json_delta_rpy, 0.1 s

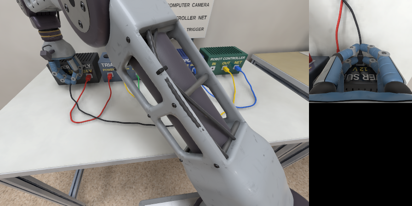R 819 462 889, -7 0 -100, -5 100 0, 0, tips 18 -7 149, 18 5 145, -18 12 145, -18 -14 145. Base. Head -7 43. Camera 331 180 1173, 73 -9 -68, -12 -99 0

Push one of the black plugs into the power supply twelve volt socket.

{"arm": {"position": {"x": -2.3, "y": 0.1, "z": 0.3}}}
